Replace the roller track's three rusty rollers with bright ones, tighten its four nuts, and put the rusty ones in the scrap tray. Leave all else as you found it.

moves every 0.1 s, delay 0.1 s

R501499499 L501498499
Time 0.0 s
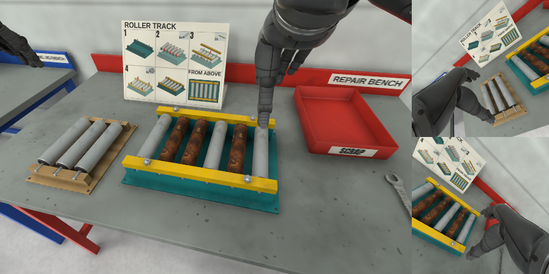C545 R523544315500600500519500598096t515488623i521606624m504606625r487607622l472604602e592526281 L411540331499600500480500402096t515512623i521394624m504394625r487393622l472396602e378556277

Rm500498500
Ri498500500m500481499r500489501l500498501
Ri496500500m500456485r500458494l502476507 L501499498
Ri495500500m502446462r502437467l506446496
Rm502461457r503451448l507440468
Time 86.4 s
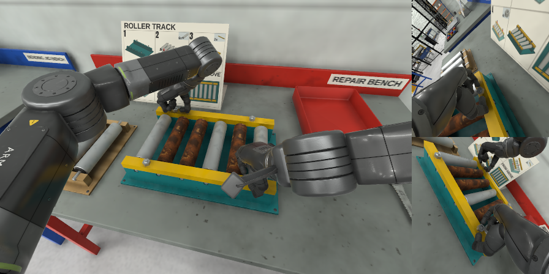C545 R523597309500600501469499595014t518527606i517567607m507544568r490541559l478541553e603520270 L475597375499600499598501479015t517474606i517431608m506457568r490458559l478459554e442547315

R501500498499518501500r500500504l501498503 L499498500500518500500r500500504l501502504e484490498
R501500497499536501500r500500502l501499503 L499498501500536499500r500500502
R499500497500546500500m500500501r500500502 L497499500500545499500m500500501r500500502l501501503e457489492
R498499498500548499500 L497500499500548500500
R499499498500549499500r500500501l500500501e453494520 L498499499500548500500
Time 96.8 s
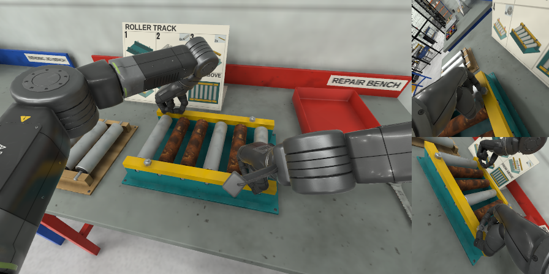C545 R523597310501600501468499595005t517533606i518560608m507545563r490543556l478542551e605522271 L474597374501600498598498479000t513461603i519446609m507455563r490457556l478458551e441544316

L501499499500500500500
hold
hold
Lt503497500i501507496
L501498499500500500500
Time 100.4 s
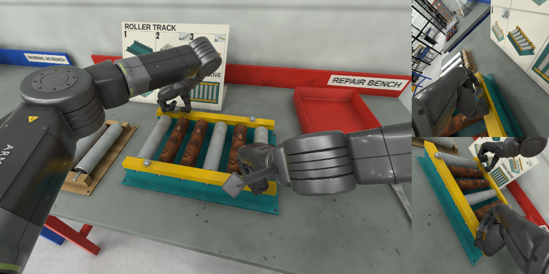C545 R523597309501600501469499595005t517533606i518560608m507545563r490543556l478542551e604521271 L475597376500600499598500479017t517476606i517431607m507456574r490460566l478461560e444545315

L502498502
hold
hold
R500499499500500500500
hold
hold
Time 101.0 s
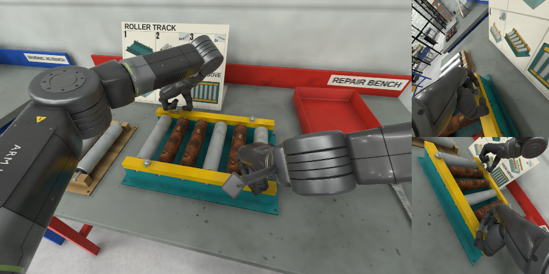C545 R523597309501600501468499595005t517533606i518560608m507545563r490543556l478542551e604521271 L476597378500600499598500479017t517476606i517431607m507456574r490460566l478461560e446545315

hold
R500499499500500500500
hold
hold
hold
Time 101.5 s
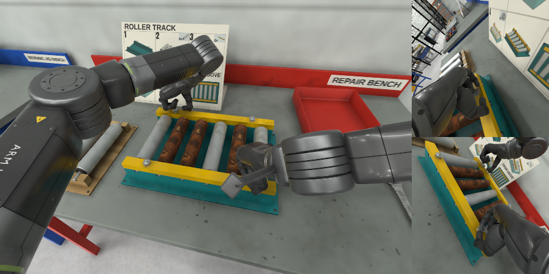C545 R523597310501600501468500595005t517533607i518560608m507545563r490543556l478542551e604521271 L476597378500600499598500479017t517476606i517431607m507456574r490460566l478461560e446545315

Rt500503499i501495497
Rt500501499i500498499
Rt500499500i500501500
Rt500498500i500501500
Rt500497500i500502500
Rt500497500
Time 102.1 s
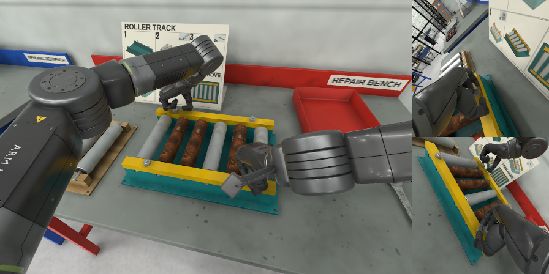C545 R523597310501600501468500595007t517531607i518561608m507545563r490543556l478542551e604521271 L476597378500600499598500479017t517476606i517431607m507456574r490460566l478461560e446545315

Rt500494501i499507500m500499502r500499502l500499501
Rt500495500i499507500m500499506r500498504l501498503
Rm500498507r500499503l501498505
Rm500500506r500499506
R500499499500505501500m500500505 L500499499500503500500
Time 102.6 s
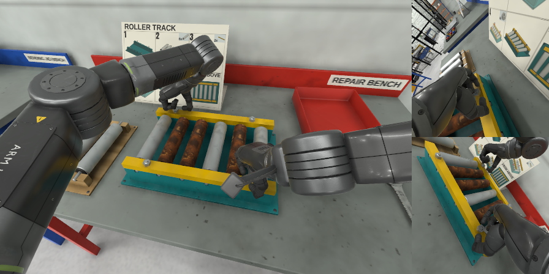C545 R523597310501600501468499595017t517524607i517569608m507543568r490541559l479540554e604521271 L476597378500600499598500479017t517476606i517431607m507456574r490460566l478461560e446545315

R501499498499523501500r500499505l500500502 L500499500500515500500
R501500497499539501500m500500502r500500502 L499499500500528499500
R499500497500547500500r500500502l500500502e458491522 L498499499500535499500
R498499497501548499500l500500502 L498499499500535500500e465494494
R499499498501549499500 L499499499500535500500
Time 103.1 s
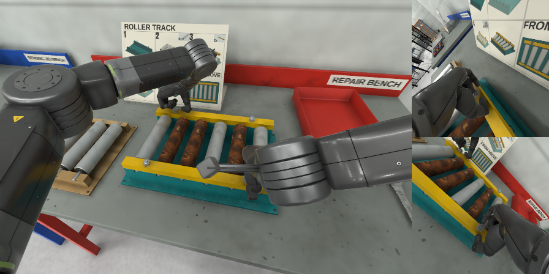C545 R523597309499600500514501599017t517524607i517569608m507543573r490540565l479539558e594519277 L475597378500600499585499448017t517476606i517431607m507456574r490460566l478461560e436543314

R499498498500549500500 L500498500500535500500
R500500498499549500500 L500500499500535500500
R499499499500548499500 L501500500500535499500e469501490
R499499498500548499500m500500501 L500499500500535499500
R499499498500548500500e476508508 L500498500500535499500
